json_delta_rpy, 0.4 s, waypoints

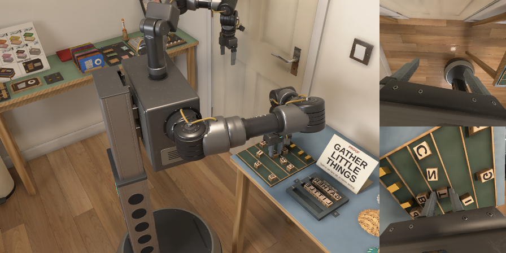R 503 -101 26, 0 0 -100, -100 -3 0, 31. L 524 426 225, 0 0 -100, 0 -100 0, 110. Base. Camera -189 -1001 1070, 25 73 -63, 93 -36 -4

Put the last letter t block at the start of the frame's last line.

{"right": {"position": {"x": 0.2, "y": -0.3, "z": -4.8}, "rotation": {"roll": 0.0, "pitch": -0.1, "yaw": -0.1}}, "left": {"position": {"x": -1.2, "y": 0.6, "z": 0.8}}, "base": {"forward": -0.2, "left": 0.0, "turn_left": 0.1}}
